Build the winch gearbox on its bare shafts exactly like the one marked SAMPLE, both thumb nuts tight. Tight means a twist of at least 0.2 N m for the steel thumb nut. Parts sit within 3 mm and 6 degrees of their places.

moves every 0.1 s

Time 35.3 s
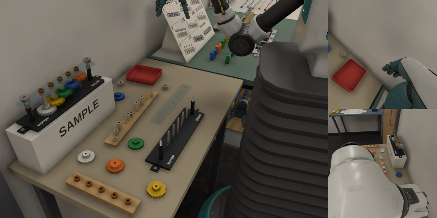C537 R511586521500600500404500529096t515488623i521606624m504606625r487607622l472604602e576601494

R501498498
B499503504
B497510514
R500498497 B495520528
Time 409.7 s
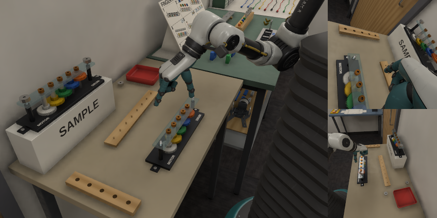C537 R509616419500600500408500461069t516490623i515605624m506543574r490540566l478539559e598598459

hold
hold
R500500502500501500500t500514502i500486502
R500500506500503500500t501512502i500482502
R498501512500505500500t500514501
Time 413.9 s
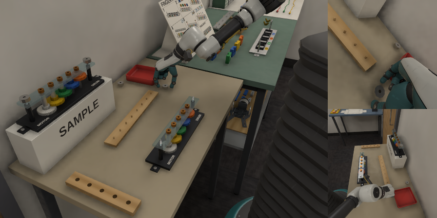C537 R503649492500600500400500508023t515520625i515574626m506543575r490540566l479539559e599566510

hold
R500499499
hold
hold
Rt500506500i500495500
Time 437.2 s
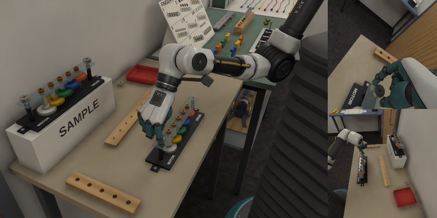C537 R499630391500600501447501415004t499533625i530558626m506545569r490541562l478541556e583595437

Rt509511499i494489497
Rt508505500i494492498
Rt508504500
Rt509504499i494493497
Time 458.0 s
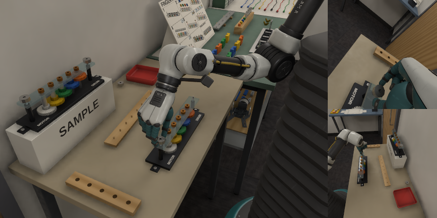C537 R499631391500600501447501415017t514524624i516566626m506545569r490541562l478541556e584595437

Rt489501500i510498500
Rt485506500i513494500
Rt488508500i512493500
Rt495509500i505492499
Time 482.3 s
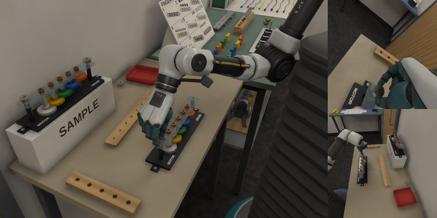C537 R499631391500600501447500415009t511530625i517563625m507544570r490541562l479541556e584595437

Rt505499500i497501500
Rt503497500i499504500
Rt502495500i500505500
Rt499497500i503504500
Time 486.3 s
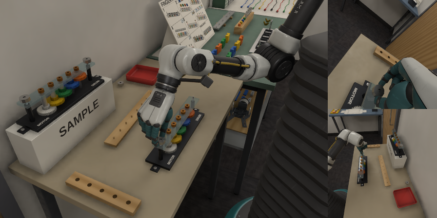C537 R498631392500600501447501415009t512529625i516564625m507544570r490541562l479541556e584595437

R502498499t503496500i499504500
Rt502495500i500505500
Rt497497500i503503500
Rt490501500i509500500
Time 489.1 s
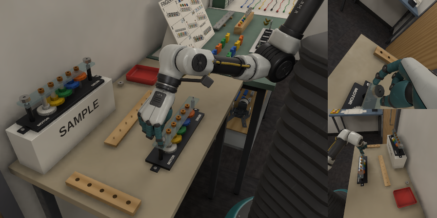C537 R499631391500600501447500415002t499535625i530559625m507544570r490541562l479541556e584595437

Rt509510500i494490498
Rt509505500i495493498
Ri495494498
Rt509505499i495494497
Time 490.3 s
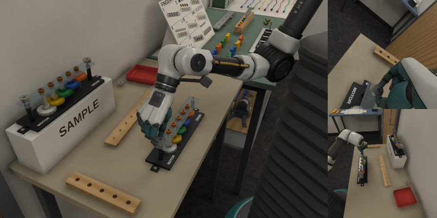C537 R498631392500600501447500415010t511529625i515564625m507544570r490541562l479541556e583595437

Rt504493501i500506501
Rt497497500i505504500
Rt490502500i511499500
Rt486506500i514494500
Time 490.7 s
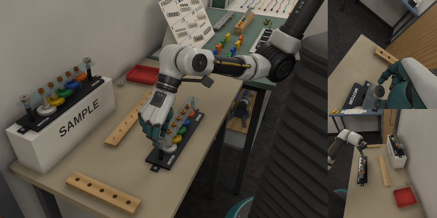C537 R499631391500600501447501415015t507526625i523568626m507544570r490541562l479541556e584595437

Rt488508500i512493500
Rt495509499i505492499
Rt504510499i498491498
Rt509511499i494489497
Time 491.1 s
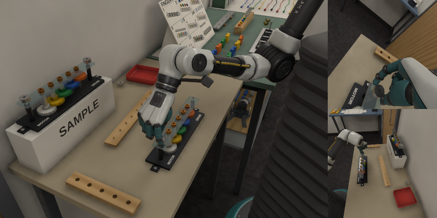C537 R499631391500600501447501415001t500536625i530559625m507544570r490541562l479541556e584595437

Rt509506500i494492498
Rt508504500
Rt509504500i495493498
Rt510504499i495494497
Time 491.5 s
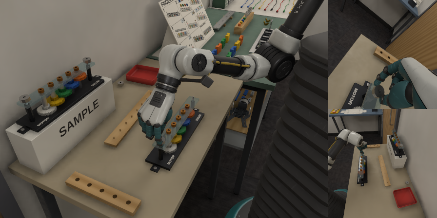C537 R499631391500600501447500415001t501535625i527559626m507544570r490541562l479541556e584595437

Rt511504499i494494497
Rt512504499i493494497
Rt513505499i493494497
Rt513505499
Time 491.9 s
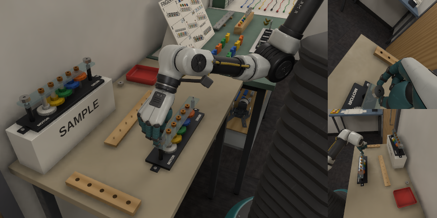C537 R498631391500600501447500415005t504534624i519562625m507544570r490541562l479541556e583595437

Rt514506499i496492498
Rt510505499i499492498
Rt509500500i499498499
Rt507493501i499505500
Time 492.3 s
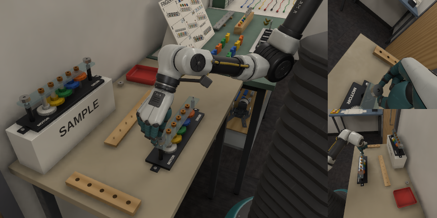C537 R498631392499600501447500415006t507532624i516563625m507544570r490541562l479541556e583595437

Rt507491501i499507500
hold
hold
hold
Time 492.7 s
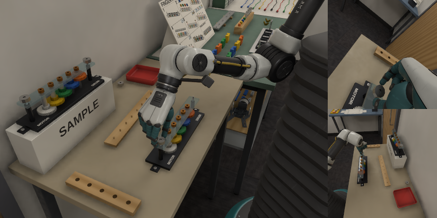C537 R499631391500600501447500415017t514525625i515569625m507544570r490541562l479541556e584595437

hold
hold
Rt501500500m499500502r500500502l500499501
Rr500499503l500500502
Rt501498500i500502500r500499503l500500502
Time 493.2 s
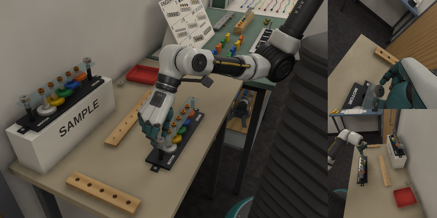C537 R499631391500600501447501415017t514525624i515569625m506544571r490541564l478541557e584595437

R501499499m500500502l500500502
Rr500500501l501498502
hold
R501499500m500499501
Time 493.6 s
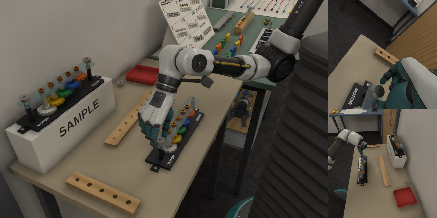C537 R499631391500600501447500415020t515523624i515571625m506544573r490540566l479539559e584595437

R501500500
hold
Rm500500501
R501500500
hold
R501498499t500499500
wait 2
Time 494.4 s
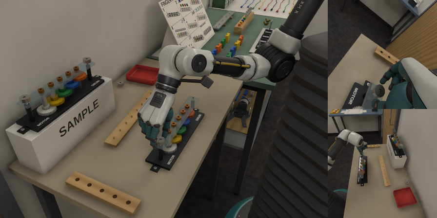C537 R499631391500600501447501415020t515522624i515571625m506543574r490540566l479539559e584595437

R501499500
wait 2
Rt500504500i500497500
Rt500505500i500496500
Rt500505500i500496500
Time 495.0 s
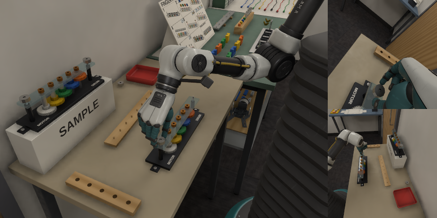C537 R499631392500600501447501415016t515525624i515569625m506543574r490540566l479539559e584595437

Rt500505500i500495500
Rt500505500i500495500
Rt500505500i500495500
Rt500500499i500497500
Rt501505499i501496499m500500499
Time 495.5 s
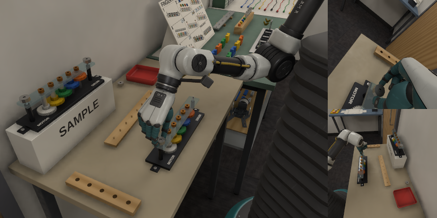C537 R499631392500600501447501415012t515527625i515565626m506543574r490540566l479539559e584595437

R501500499t501510497i501491497m500500497r500500497l500500498
Rt501514496i502487496
Rm500500497l501500497
R501500499t501514496m500500497r500500497l501500497
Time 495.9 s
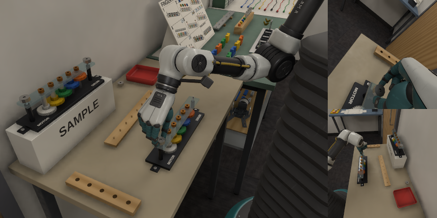C537 R499631392500600501447501415010t515529624i516564625m506544571r490540563l479539557e584595437

Rm500500497
R501501499m500500497r500500497l500500498
Rm500500497r500500497l500500498
R501500499
Rm500500497r499501497l500501498
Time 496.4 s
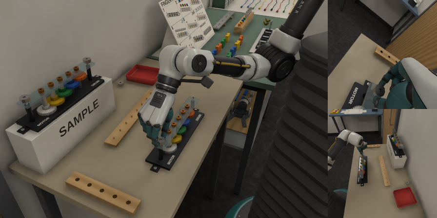C537 R499631392500600501447501415010t515529624i516564625m507544566r491540559l479539553e584595437

hold
Rm500500497
Rm500501498r500501499l500501499
hold
hold
R501501499m500501499r500501499l500501499
hold
R501500499
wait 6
R501501500
hold
R501500499
hold
hold
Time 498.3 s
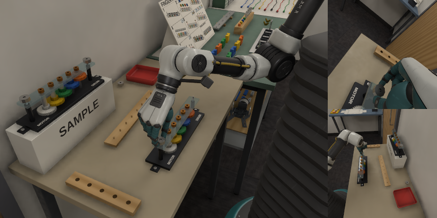C537 R499631392500600501447501415011t515529624i515564625m507545563r490542556l478542551e584595437

hold
R501501499
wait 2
R501500499500503500500
R501500499500509500500
R501501499500513500500
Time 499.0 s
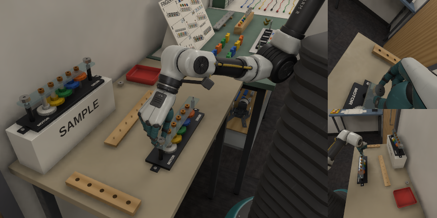C537 R499631392500600501440501420010t514529624i516564625m507545563r490542556l478542551e585596436

R501500499500515500500
R501500499500516500500
R500500500500517501500t504513497r499501500
R501500500500517501500
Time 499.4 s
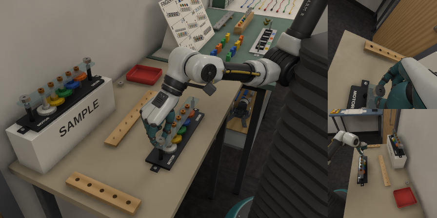C537 R499631391500600501424500435010t511529624i516563625m507545563r490542556l478542551e589597433

R501500500500517500500t507513497
R500500500500517500500
R500500500500514500500
R501500499501509501500t509513497
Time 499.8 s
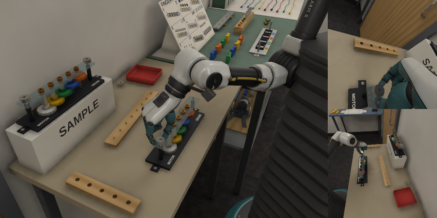C537 R498631392500600500412500452010t511529624i516563625m507545563r489543556l478542551e593597429

hold
R502501498500501500500
hold
Rt510513497i501490497
R501499499500500500500t508511497i500491497
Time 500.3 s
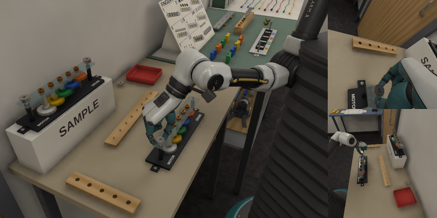C537 R498631392499600501411500454009t511529624i516563625m507545563r489543556l478542551e593597428

Rt503505499i500496499
Rt499499500i500501500
R501499498t499497500i501503500
Rt500495500i501505500
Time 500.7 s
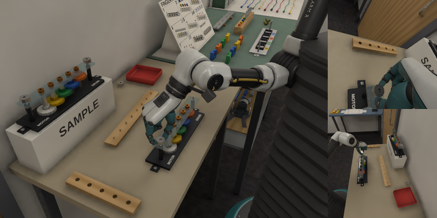C537 R498631392500600501412500453012t510528624i516564625m507545563r489543556l478542551e593597428

Rt501496500
hold
Rt501498500
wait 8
Rt500498501
hold
hold
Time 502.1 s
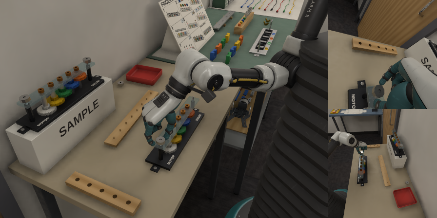C537 R498631392500600501411500454018t511523624i516568625m507545563r489543556l478542551e593597428

Rt500499500
R501498500
hold
Rm500500501r500500501l500500501
Rt502501500i499501500m500499505r500499502l500498504
Rt503501500m500498507r500498506l500499503
Rm500498507r500499504l501498505
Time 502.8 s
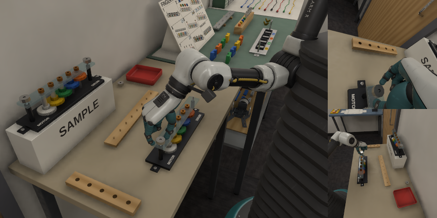C537 R498631392500600501411500454017t513524624i516569625m507544568r490541560l478540554e593597428

Ri499501500m500499507l501500503
R501498499500495500500r501498503l500500503
R501498499500487500500t501500500m500500502r501498503l500500502
R500498500500482500500m500501501r500499503
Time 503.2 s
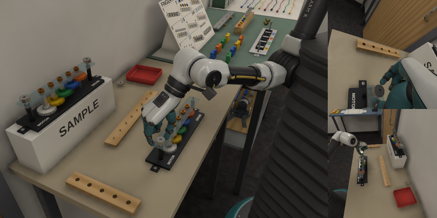C537 R498631392500600501417500444017t515524624i515570625m507543573r490539564l478540558e592597429

R500499500500479500500r500501503l501499502
R501499499500479500500
R501498499500478500500
R502498499500477500500
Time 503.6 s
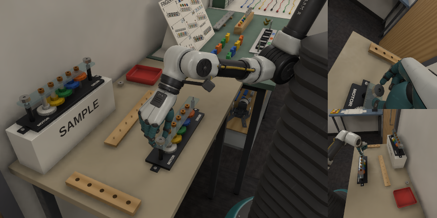C537 R498631392499600501439500421018t515524624i515570625m507544574r490540566l479539559e587596435

R502498499500476500500
R501498499500475499500
R501499500500473499500
R501499500499470500500
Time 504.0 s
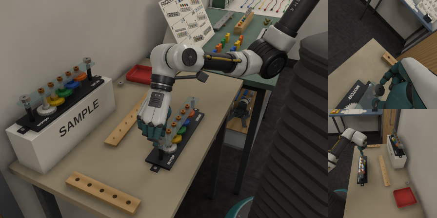C537 R499631392500600501473501404018t515524624i515570625m507544574r490540566l479539559e578594439

R501498500499470500500
R501498500500480500500
hold
hold
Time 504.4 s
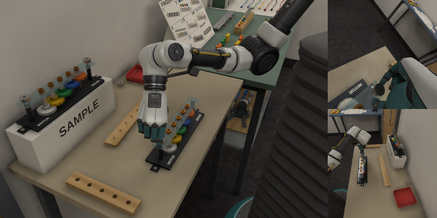C537 R498631392499600500496500400018t515524624i515570625m507544574r490540566l479539559e572590439

R501498500500500500500
R501498500
hold
hold
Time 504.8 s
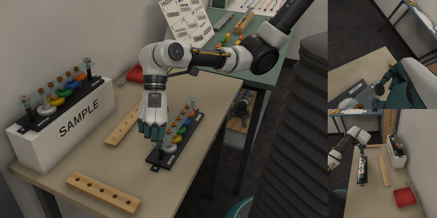C537 R498631392499600500496500400018t515524624i515570625m507544574r490540566l479539559e572590439

Rt500504500i500496500
hold
hold
Rt500503500i500496500
Rt500503500i500501500
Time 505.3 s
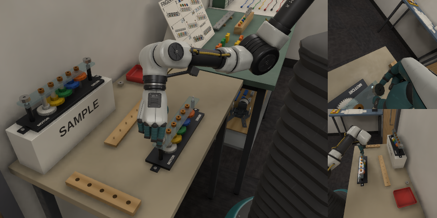C537 R498631392499600500496500400012t515528624i515566625m507544574r490540566l479539559e572590439

Rt500503500
Rt499499500i500499500
R502500499t500504499i501493499r500500499
Rt501508498i502488498m500500497r500500497l500500498
R501501499t501512497i502486496l501500497
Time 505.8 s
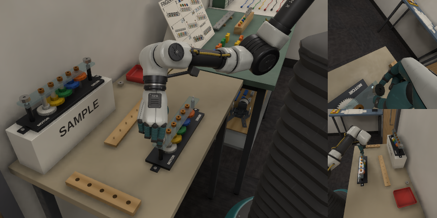C537 R499631392499600500496500400010t515529624i516565625m507544572r490540564l479539558e572590439

R501501500m500500497r500500497
Rt501512497m500500497r500500497l501501497
Rm500500497
Rm500500497r500500497l500500498
Rm500500497r500500497l500500498
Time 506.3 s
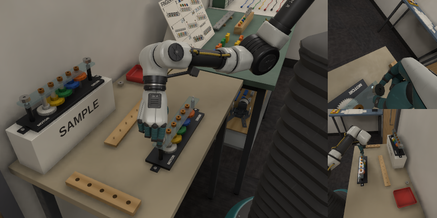C537 R498631391499600500496500400010t515529624i515564625m507544568r491540561l479540555e572590439

R502500500
Rm500500497r500501497l500501498
hold
Rm500500497r499501498l500501498
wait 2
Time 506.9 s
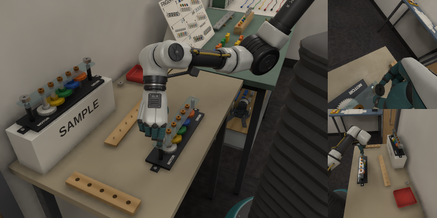C537 R499631391499600500496500400010t515529624i515564625m507544563r490541557l479541551e572590439

R501501500m500501499r500502499l500501499
hold
hold
R501500500
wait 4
R502500500500506500500
